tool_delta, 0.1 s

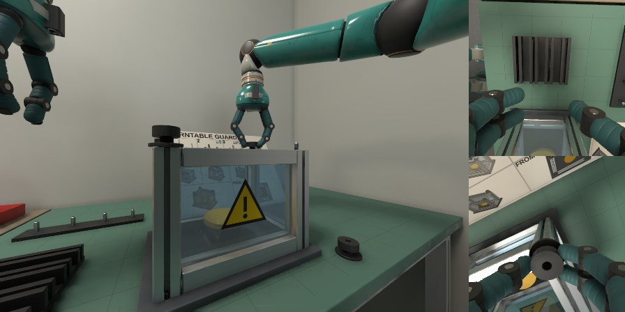R 48 -37 422, 0 100 0, 100 1 6, 24, tips 0 -22 146, 12 19 147, -12 19 146. L -267 -61 190, 0 100 0, -42 0 91, 43, tips 0 31 145, 12 -30 146, -12 -30 146. Base. Head -17 0. Camera 176, 0 0 100, 100 0 0

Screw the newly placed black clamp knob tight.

R500501499500500548485t500511497i500492498m500495498 L500500499500500500501t500501500i500501500m500501500 B500500500 E501500
